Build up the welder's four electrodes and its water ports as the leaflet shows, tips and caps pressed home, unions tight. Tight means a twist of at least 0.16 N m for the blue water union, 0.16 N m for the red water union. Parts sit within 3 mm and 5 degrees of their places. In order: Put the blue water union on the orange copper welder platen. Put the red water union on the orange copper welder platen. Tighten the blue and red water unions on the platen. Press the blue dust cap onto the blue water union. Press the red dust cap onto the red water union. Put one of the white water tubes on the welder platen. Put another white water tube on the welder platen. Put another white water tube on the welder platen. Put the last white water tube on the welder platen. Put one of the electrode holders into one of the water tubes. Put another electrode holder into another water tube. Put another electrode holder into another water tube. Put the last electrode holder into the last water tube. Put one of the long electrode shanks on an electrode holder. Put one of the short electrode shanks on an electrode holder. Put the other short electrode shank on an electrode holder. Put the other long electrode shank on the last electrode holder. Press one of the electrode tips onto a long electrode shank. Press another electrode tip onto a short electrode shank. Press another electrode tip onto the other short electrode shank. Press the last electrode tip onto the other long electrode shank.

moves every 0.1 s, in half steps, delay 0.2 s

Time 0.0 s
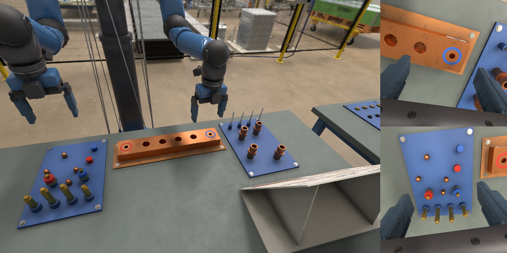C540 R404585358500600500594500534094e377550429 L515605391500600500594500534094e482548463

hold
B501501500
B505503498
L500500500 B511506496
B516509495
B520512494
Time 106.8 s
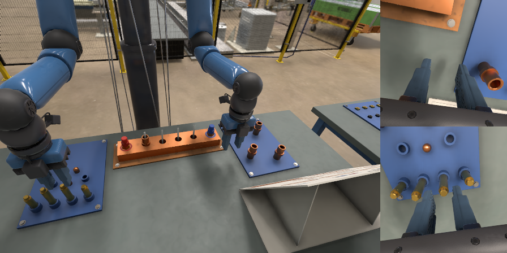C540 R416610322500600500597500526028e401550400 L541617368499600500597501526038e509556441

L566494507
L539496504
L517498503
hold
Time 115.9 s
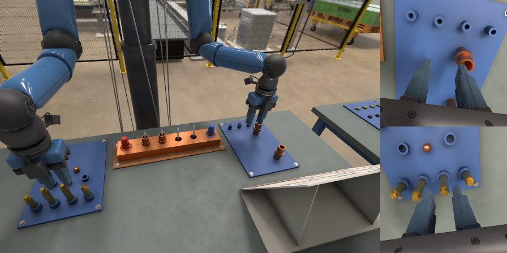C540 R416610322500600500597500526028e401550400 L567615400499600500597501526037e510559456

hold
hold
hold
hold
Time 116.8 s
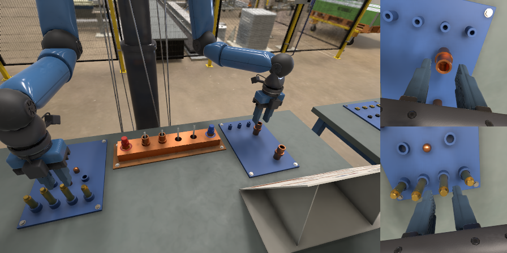C540 R416610322500600500597500526028e401550400 L571616402500600500597500526037e511559456

hold
L500516500
L500532500
L500534500
L500528500
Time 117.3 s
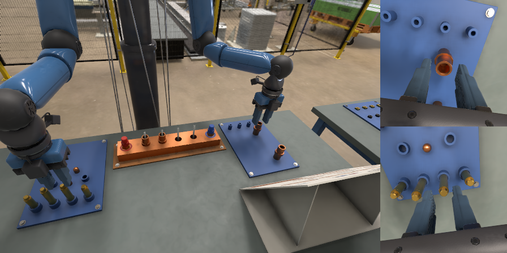C540 R416610322500600500597500526028e401550400 L571619402500600500597500526037e512559456

L500516500
hold
hold
L500500503500500500475
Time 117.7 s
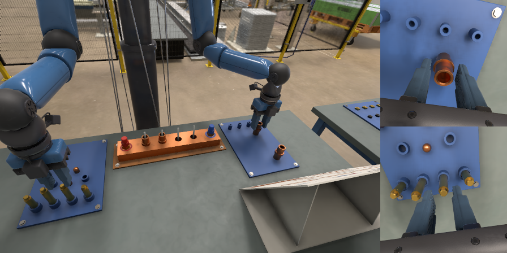C540 R416610322500600500597500526028e401550400 L571623402500600500597500526037e512559456

hold
L500500500
hold
hold
hold
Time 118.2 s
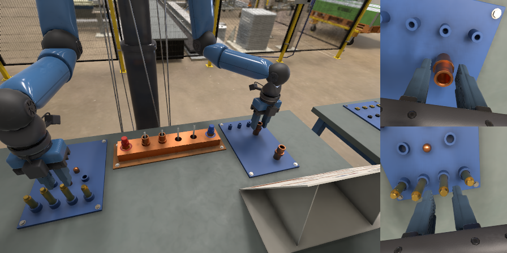C540 R416610322500600500597500526028e401550400 L571623402500600500597500526034e512559456

hold
hold
L488484496
L473470489
L451462478
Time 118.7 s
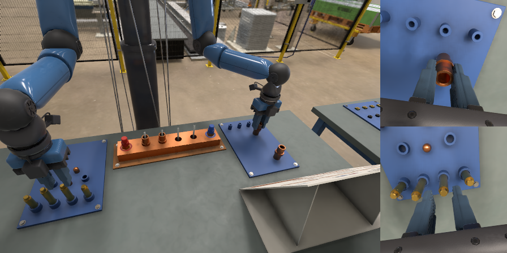C540 R416610322500600500597500526028e401550400 L570623402500600500597500526024e511559456

L428458470
L415462466
L412466464
L410470463
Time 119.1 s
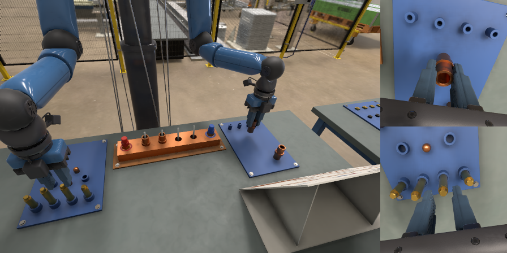C540 R416610322500600500597500526028e401550400 L558615397500600500597500526024e506560458

L410472463
L409472464
L409470464
L407470465
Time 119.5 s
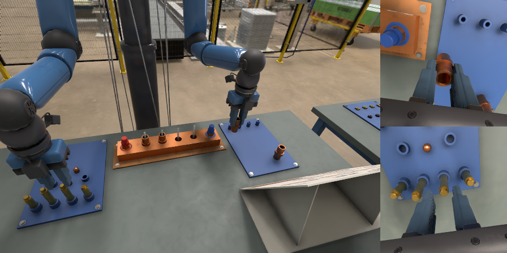C540 R416610322500600500597500526028e401550400 L538608388501600500597499526024e502560459

L407470468
L406472473
L405472479
L407476492
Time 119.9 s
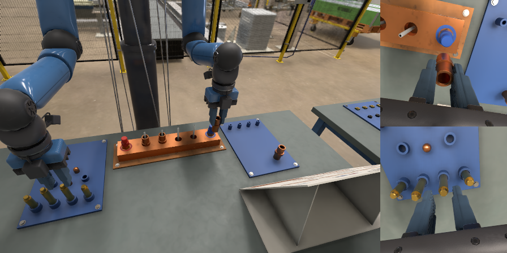C540 R416610322500600500597500526028e401550400 L517602381501600500597499526024e499560457

L415480504
L439494506
L465508505
L485508503
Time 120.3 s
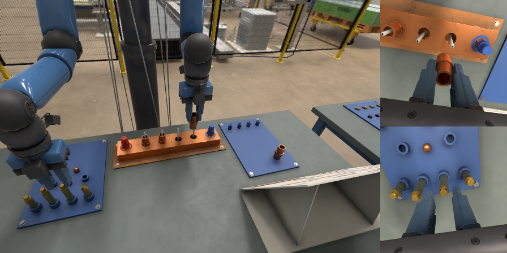C540 R416610322500600500597500526028e401550400 L498598380501600500597499526024e497560457

hold
hold
L482500503
L466500504
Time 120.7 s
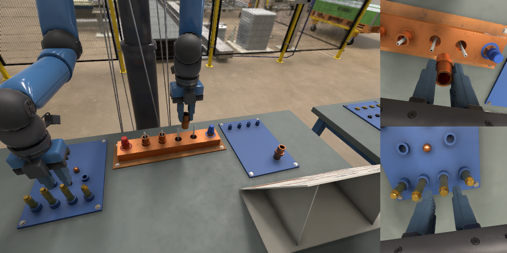C540 R416610322500600500597500526028e401550400 L495599380500600500597500526024e497560458

L469502505
L479504505
L491510504
L498514501
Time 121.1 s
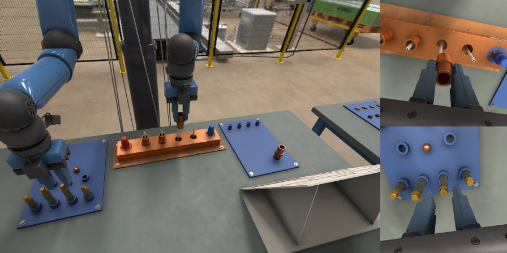C540 R416610322500600500597500526028e401550400 L489600381500600500597500526024e496560459

L503518500
L504524502
L502536503
L500546503
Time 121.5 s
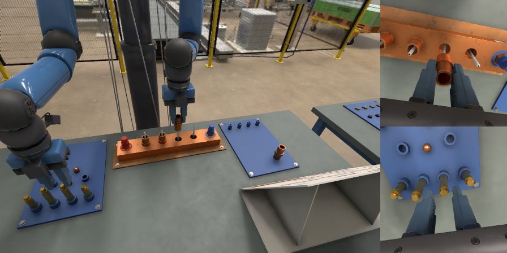C540 R416610322500600500597500526028e401550400 L489604381500600500597500526024e496561460

L498542501
L500532500
L500526500
L500526500
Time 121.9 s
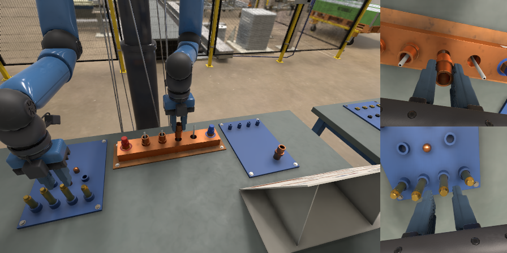C540 R416610322500600500597500526028e401550400 L489614382500600500597500526024e496561461

L500528500
L500526500
L500514500
hold
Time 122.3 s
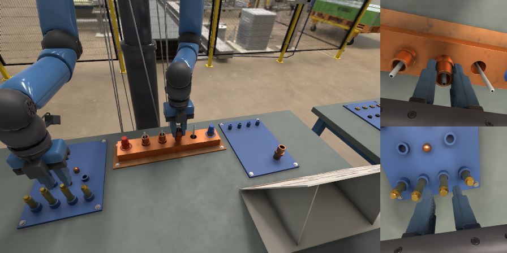C540 R416610322500600500597500526028e401550400 L489620382500600500597500526024e496561461

L500500500
hold
L500500500500500500514
hold
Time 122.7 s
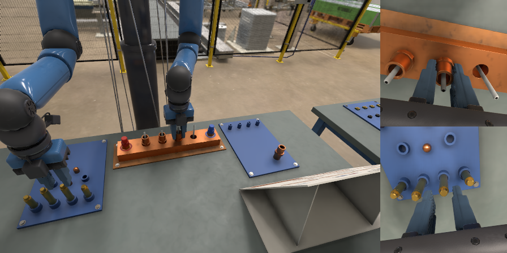C540 R416610322500600500597500526028e401550400 L489621382500600500597500526024e496561461

hold
hold
hold
hold
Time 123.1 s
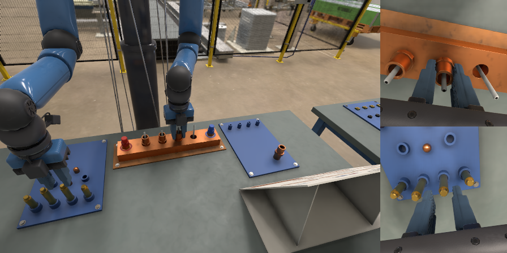C540 R416610322500600500597500526028e401550400 L489621382500600500597500526038e496561461

L502498499
L505492482
L514488464
L537486448
L559488442
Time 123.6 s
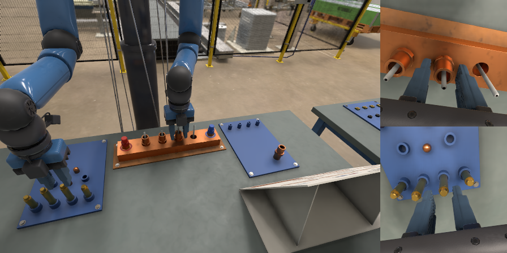C540 R416610322500600500597500526028e401550400 L490620379500600500597500526038e496560457

L581490455
L597494474
L601496488
L603496497
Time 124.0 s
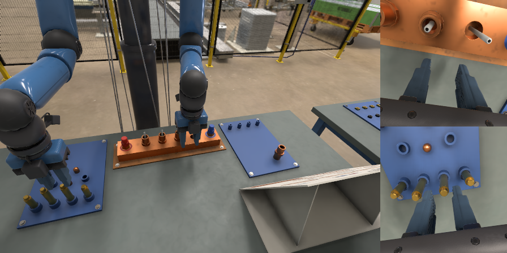C540 R416610321500600500597500526028e401550400 L505618368500600501597500526038e499558447

L603496501
L604496503
L604496503
L603496504
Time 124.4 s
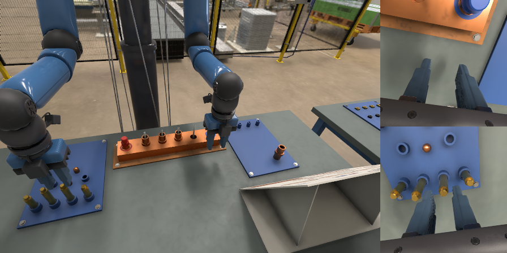C540 R416610322500600500597500526028e401550400 L528617367499600500597501526038e506557443

L606496504
L606496504
L604494505
L604494505
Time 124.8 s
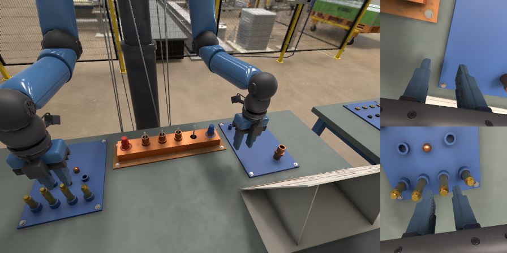C540 R416610322500600500597500526028e401550400 L551617368499600500597501526038e515553437

L598496504
L590496503
L568496503
L544496503
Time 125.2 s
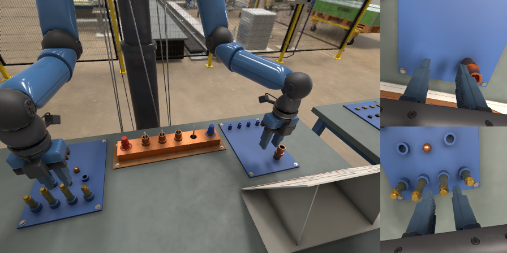C540 R416610322500600500597500526028e401550400 L574616369499600500597501526038e527547431

L519498503
L504498499
hold
hold
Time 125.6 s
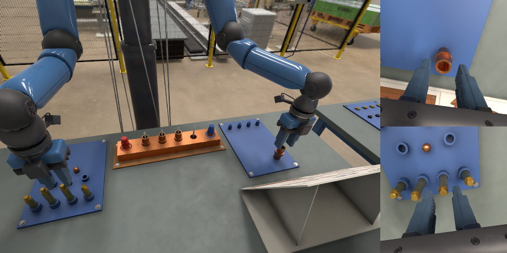C540 R416610322500600500597500526028e401550400 L582616369500600500597500526038e531545429

hold
hold
L500516500
L498532501
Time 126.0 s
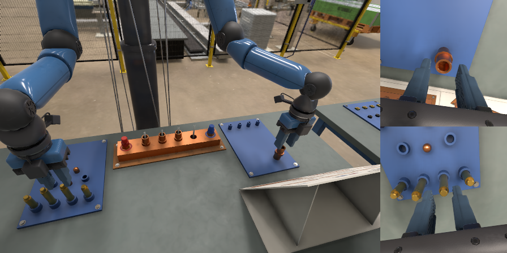C540 R416610322500600500597500526028e401550400 L582616369500600500597500526038e531545429

L498534501
L500526500
L502514499
hold
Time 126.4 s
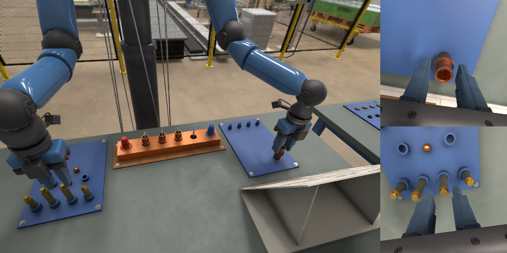C540 R416610322500600500597500526028e401550400 L582623369500600500597500526038e532544428

hold
L500500503500500500474
hold
hold
hold
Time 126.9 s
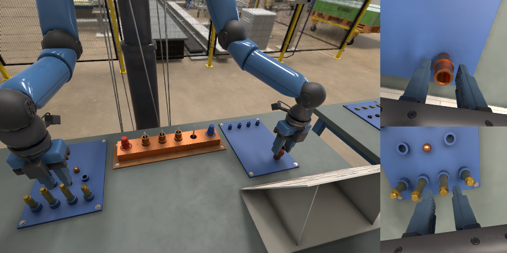C540 R416610322500600500597500526028e401550400 L582623369500600500597500526038e532543428

hold
hold
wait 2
L487484502
L467468506
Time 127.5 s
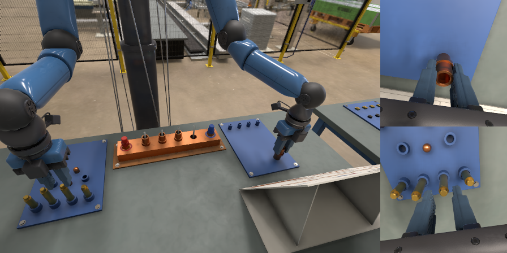C540 R416610322500600500597500526028e401550400 L582623369500600500597500526024e532543428

L442462511
L418460518
L404462520
L400466521
